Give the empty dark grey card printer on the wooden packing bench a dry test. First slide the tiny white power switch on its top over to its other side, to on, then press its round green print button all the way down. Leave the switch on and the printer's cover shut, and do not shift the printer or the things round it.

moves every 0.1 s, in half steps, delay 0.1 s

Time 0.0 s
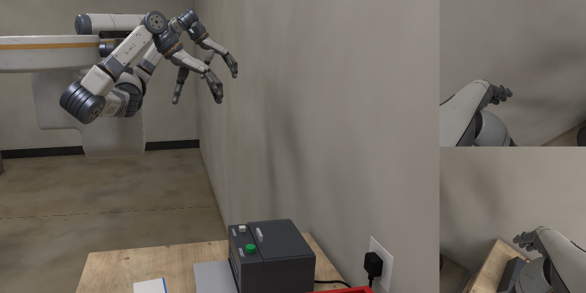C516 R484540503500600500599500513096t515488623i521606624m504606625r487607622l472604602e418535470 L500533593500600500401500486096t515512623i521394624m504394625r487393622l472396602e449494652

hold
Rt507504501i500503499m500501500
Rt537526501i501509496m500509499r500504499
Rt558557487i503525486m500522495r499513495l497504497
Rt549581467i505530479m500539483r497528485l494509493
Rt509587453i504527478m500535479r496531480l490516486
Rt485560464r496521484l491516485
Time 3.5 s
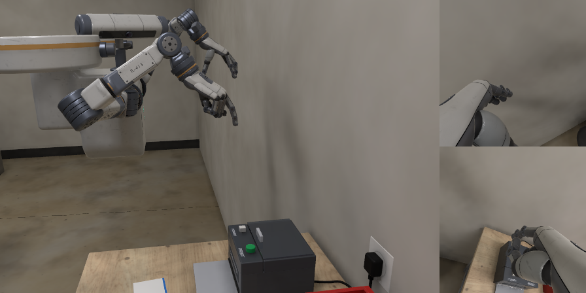C516 R494554485495600508599506486000t533578594i529609621m505540564r490538559l478538554e416539469 L500533593500600500401500486096t515512623i521394624m504394625r487393622l472396602e449494652

R511572437499522507500e493518499
R506572441497520508500e493518499
R501570447497518508500e496518499
R497568452497516508500e496518499
R494562459497514508500e497516500 Le500500500
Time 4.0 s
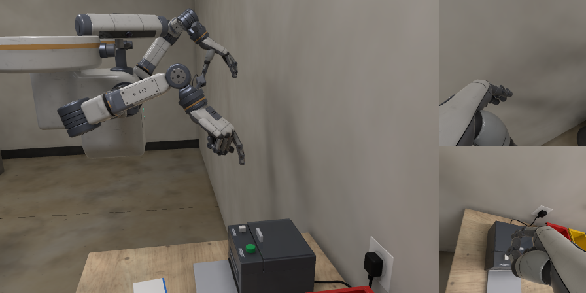C516 R497574469489599509593513467000t533578594i529609621m505540564r490538559l478538554e415544469 L500533593500600500401500486096t515512623i521394624m504394625r487393622l472396602e449494652

R493552469497510508500e498514503
R494542475496508505500e502512501
R495528483498504503500
R497516490498502503500
R498506496
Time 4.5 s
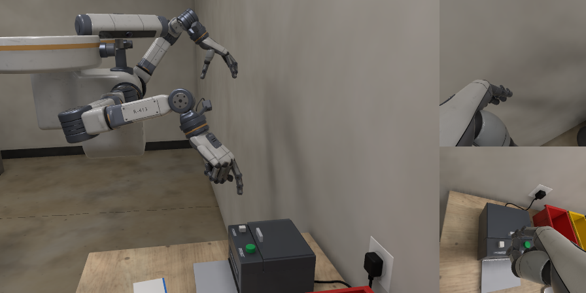C516 R495587461484598508589517458000t533578594i529609621m505540564r490538559l478538554e414548470 L500533593500600500401500486096t515512623i521394624m504394625r487393622l472396602e449494652

hold
hold
R506528512
R511558521
R509574517
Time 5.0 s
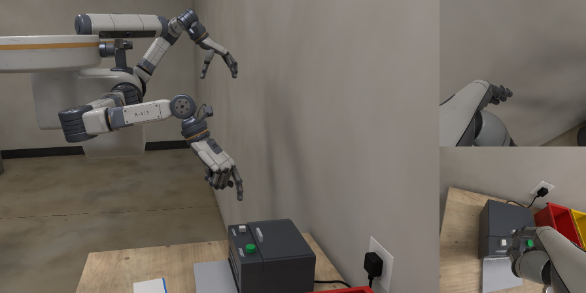C516 R496592462483598507589518458000t533578594i529609621m505540564r490538559l478538554e414547469 L500533593500600500401500486096t515512623i521394624m504394625r487393622l472396602e449494652

R504578511
R502568504
R500550500e502506501
R499530492
R501512483
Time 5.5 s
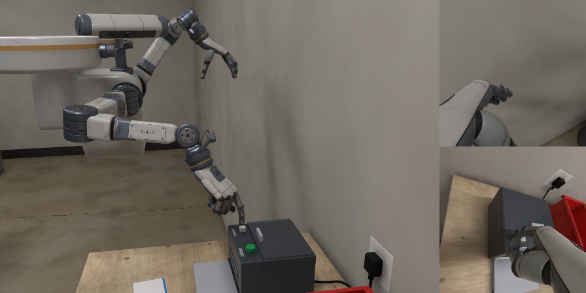C516 R497609463483598507589518458000t533578594i529609621m505540564r490538559l478538554e415547469 L500533593500600500401500486096t515512623i521394624m504394625r487393622l472396602e449494652

R500504477
R503502477
R503502477i499501500
R502502478
R500498487
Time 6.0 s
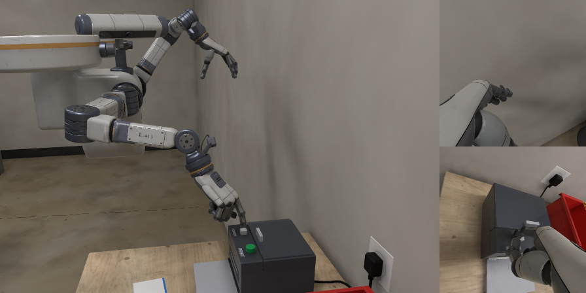C516 R497610458484598507589518458000t533578594i530609622m505540564r490538559l478538554e416547469 L500533593500600500401500486096t515512623i521394624m504394625r487393622l472396602e449494652

R499494494500502500500i497503499
R498480499
R500466497
R504462482i496504498
R508466461
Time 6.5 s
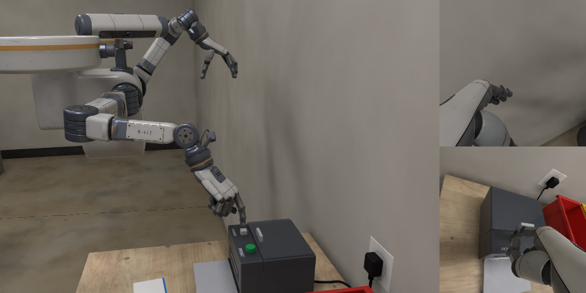C516 R497604456484598507589518458000t533578594i528610621m505540564r490538559l478538554e416547469 L500533593500600500401500486096t515512623i521394624m504394625r487393622l472396602e449494652

R509476436i501500500
R508488422
R507504427
R507514437
R506512464i500499500
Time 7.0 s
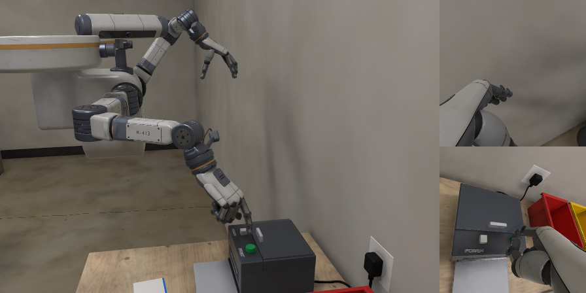C516 R499603438484598508589518458000t533578594i529611621m505540564r490538559l478538554e423547469 L500533593500600500401500486096t515512623i521394624m504394625r487393622l472396602e449494652

hold
hold
hold
R498512499
R500524497
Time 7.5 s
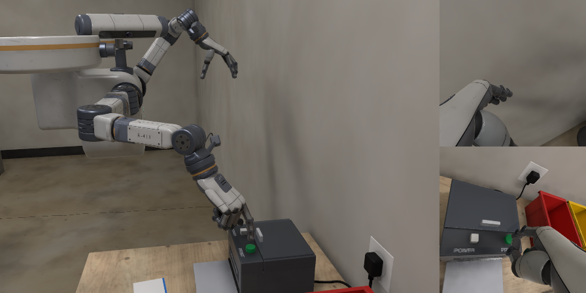C516 R500603436484598507589518458000t533578594i529610621m505540564r490538559l478538554e424547469 L500533593500600500401500486096t515512623i521394624m504394625r487393622l472396602e449494652

R498528499
R502522501
R502518501
R502518501
Ri501500501
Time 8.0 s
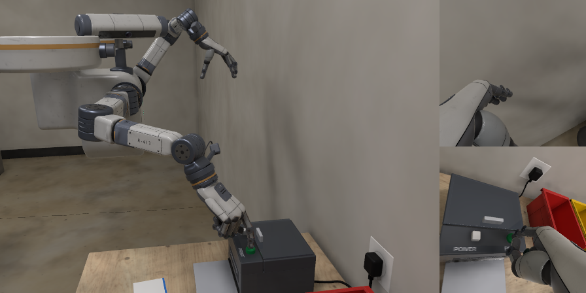C516 R500608436486599507589515458000t533578594i528609621m505540564r490538559l478538554e424547469 L499533593500600500401500486096t515512623i521394624m504394625r487393622l472396602e449494652

R498516499i501501500
hold
Ri502502499
R499512502
R498492503
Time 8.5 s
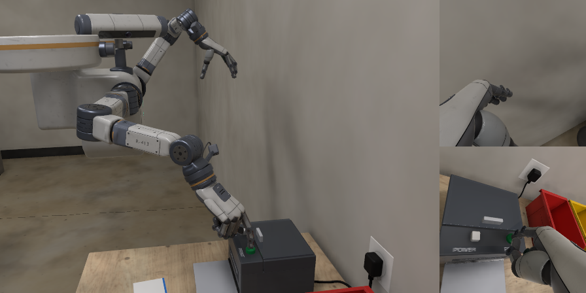C516 R500608436487599506589514457000t533578594i528609621m505540564r490538559l478538554e424547469 L499533593500600500401500486096t515512623i521394624m504394625r487393622l472396602e449494652

R495466503i501502500e499504502
R489432507i501501500e493506499
R483408509
R469406514i499499500
R459416516
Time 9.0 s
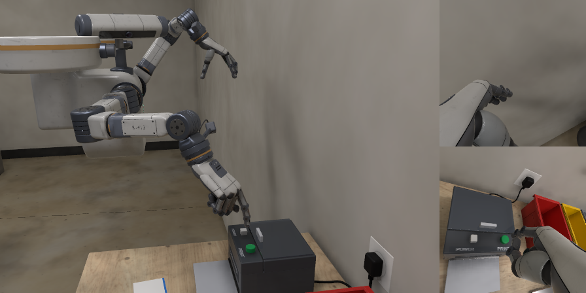C516 R497592437485599507589517458000t533578594i530611621m505540564r490538559l478538554e421548469 L500533593500600500401500486096t515512623i521394624m504394625r487393622l472396602e449494652

R456430517
R461444518
R476468511
hold
hold
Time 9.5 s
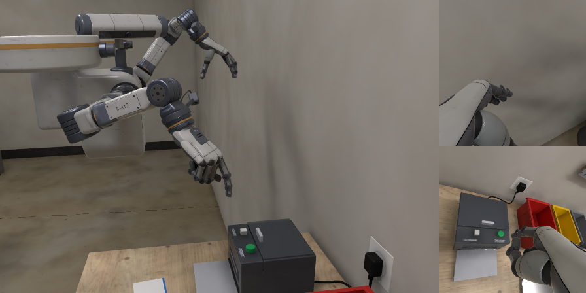C516 R488578441484599507589517458000t533578594i529610621m505540564r490538559l478538554e414547469 L500533593500600500401500486096t515512623i521394624m504394625r487393622l472396602e449494652

hold
hold
hold
hold
hold
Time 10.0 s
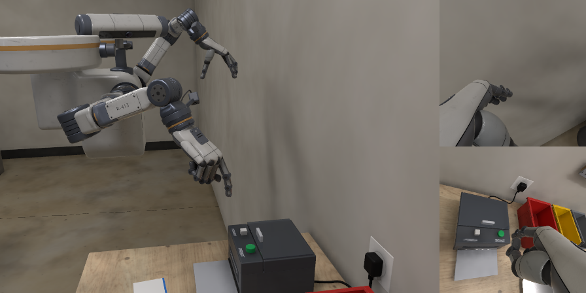C516 R488578441484598507589518458000t533578594i529610621m505540564r490538559l478538554e414547469 L500533593500600500401500486096t515512623i521394624m504394625r487393622l472396602e449494652

hold
hold
hold
hold
hold
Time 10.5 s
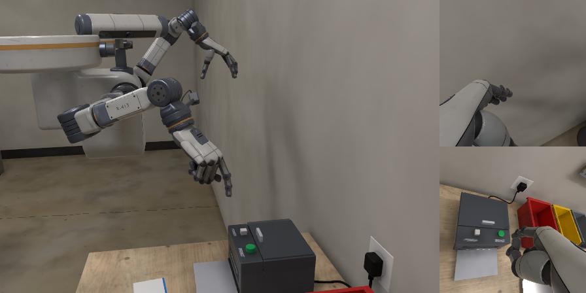C516 R488578441484598507589518458000t533578594i529610621m505540564r490538559l478538554e414547469 L500533593500600500401500486096t515512623i521394624m504394625r487393622l472396602e449494652

done
